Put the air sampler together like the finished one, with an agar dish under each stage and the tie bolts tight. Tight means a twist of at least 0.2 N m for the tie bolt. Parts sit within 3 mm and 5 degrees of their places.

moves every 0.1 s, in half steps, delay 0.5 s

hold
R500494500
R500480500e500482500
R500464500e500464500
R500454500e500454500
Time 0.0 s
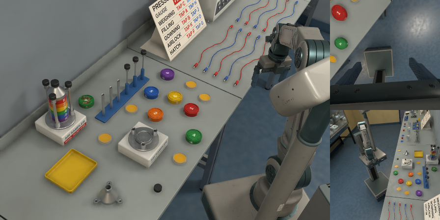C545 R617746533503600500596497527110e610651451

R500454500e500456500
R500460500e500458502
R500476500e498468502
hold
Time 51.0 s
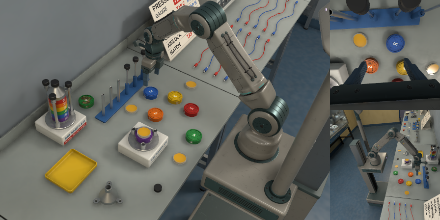C545 R505783574502600502548498588085e545668517

R500546498
R500538500
R500532500
R502524500e490516504
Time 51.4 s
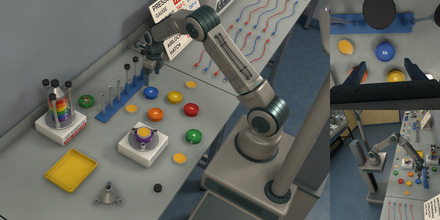C545 R505793583502600502546497589088e543677525

R502518500
R500508500
hold
R500500500
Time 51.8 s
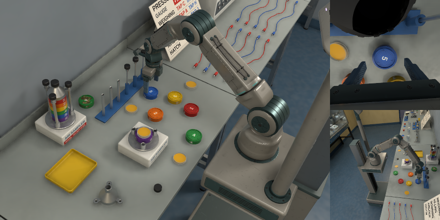C545 R505803583502600502546497589088e540683528

hold
R500502500500500500503
R500508500
R500516498500500500491
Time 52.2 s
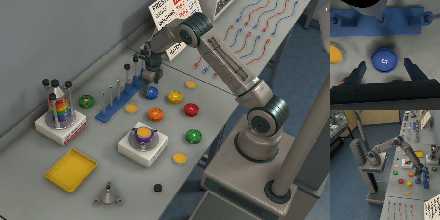C545 R505808583502600503546497589088e539686528

R500522498
R500524500
R500520500
R500516500498500500497
R500514500
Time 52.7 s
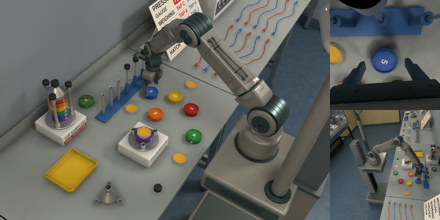C545 R505808583502600503546497589091e539686529

R500512500
R500508498
hold
hold
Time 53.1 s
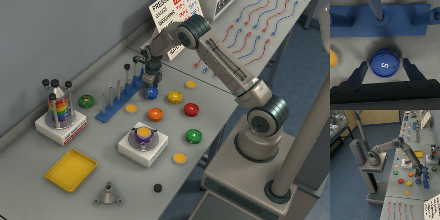C545 R505813583502600503546497589082e538689530

R500500500500500500460
R500500500500500500460
R500500500500500500460
R502500500500500500490
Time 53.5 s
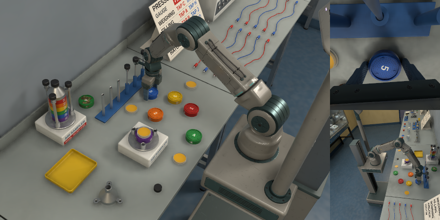C545 R505815583502600502546498589079e538691531

R502500500500500500490
R500500500500500500490
hold
hold
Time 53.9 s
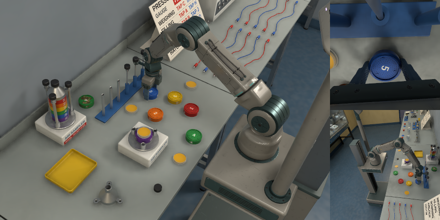C545 R505816583502600502546498589069e538691531

hold
R500496500
R500490500
R500484500
R502480500
R500480500
R500482500
R500486500
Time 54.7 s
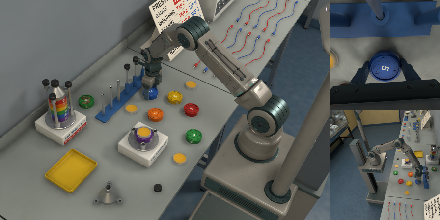C545 R505815582502600502546498589069e538691531

R500488502
R500492500
R500496500
hold
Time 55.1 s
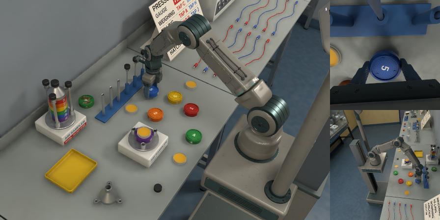C545 R505812582502600502546498589069e538688530

hold
R500494500
R500486500
R500476500
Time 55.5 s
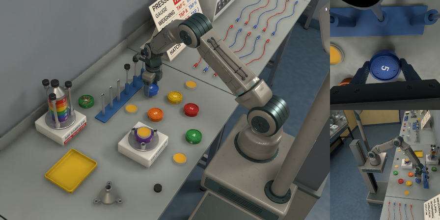C545 R505809583502600502546498589069e539687529

R502470500
R502458500
R500448500
R500434500
R500424498
